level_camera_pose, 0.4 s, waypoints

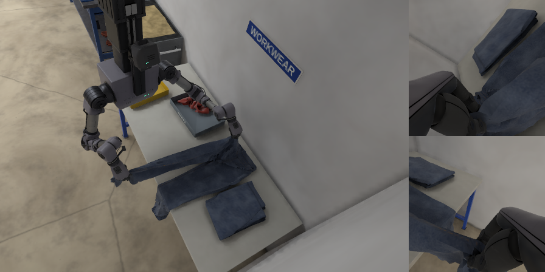R -224 1392 657, 20 94 27, 52 14 -84, 0, tips 14 39 125, 21 51 126, 5 52 126, -11 47 122, -28 49 109. L 424 1412 1006, 18 98 11, -49 -1 87, 0, tips 14 -38 125, 21 -50 125, 5 -51 126, -11 -47 122, -28 -49 110. Base. Camera 2415, 13 81 57, 99 -16 0
R444848414520594527552514416000t500500500i500500500m500500500r500500500l500500500 L606853501518598511451499587000t500500500i500500500m500500500r500500500l500500500 B500500500

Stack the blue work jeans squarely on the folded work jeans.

R453879402515593535553522418000t506539480i498477489m500488494 L613867487518598511451499587000t507461480i498522489m500513493
